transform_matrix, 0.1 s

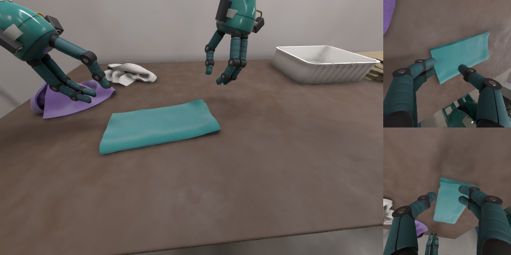R 525 -88 106, -7 23 -97, -90 -44 -4, 44, tips 0 -31 146, 12 30 146, -12 30 146. L 468 201 102, 4 -48 -87, -8 -87 48, 44, tips 0 31 146, 12 -30 147, -12 -31 147. Base. Head -3 45. Camera 190 -4 242, 71 -4 -71, -5 -100 0
right matrix: 0.431 -0.899 -0.073 0.525 -0.871 -0.436 0.229 -0.088 -0.238 -0.035 -0.971 0.106; gripper: 0.044; thumb: 0.000 -0.031 0.146; index: 0.012 0.030 0.146; middle: -0.012 0.030 0.146
left matrix: 0.996 -0.081 0.042 0.468 -0.050 -0.874 -0.483 0.201 0.075 0.479 -0.875 0.102; gripper: 0.044; thumb: 0.000 0.031 0.146; index: 0.012 -0.030 0.147; middle: -0.012 -0.031 0.147
base: 0.000 0.000 0.000
head: -0.053 0.784

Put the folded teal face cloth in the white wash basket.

right matrix: 0.556 -0.828 -0.070 0.519 -0.806 -0.557 0.200 -0.076 -0.205 -0.055 -0.977 0.106; gripper: 0.048; thumb: 0.000 -0.033 0.146; index: 0.012 0.032 0.146; middle: -0.012 0.032 0.146
left matrix: 0.997 -0.070 0.040 0.474 -0.044 -0.891 -0.452 0.214 0.067 0.448 -0.891 0.115; thumb: 0.000 0.030 0.146; index: 0.012 -0.029 0.147; middle: -0.012 -0.030 0.147
